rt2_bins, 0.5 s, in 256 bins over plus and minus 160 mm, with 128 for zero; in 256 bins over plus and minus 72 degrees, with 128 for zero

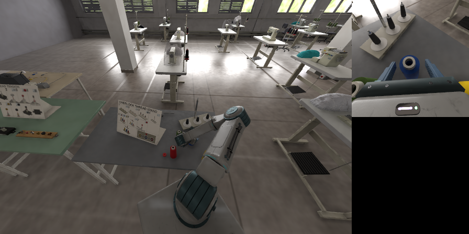R 444 -270 86, 32 -68 -66, -91 -42 0, 79. Base. Head -27 44. Camera -3 112 868, 64 -33 -70, -46 -89 0

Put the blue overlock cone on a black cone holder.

0 129 126 122 128 128 128 71 128 128 128 128 128
